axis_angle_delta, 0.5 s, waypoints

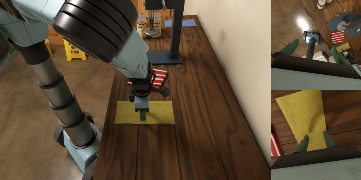R 189 -473 929, 0 0 -100, -71 -70 0, 50. L 422 -1 1375, 0 0 -100, 0 -100 0, 110. Camera -87 -791 1484, 43 55 -71, 74 -67 -7

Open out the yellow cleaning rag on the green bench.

right position: 0.4 0.0 -1.7; rotation: 0.03 0.10 0.99 0.4
left position: 0.0 0.0 0.0
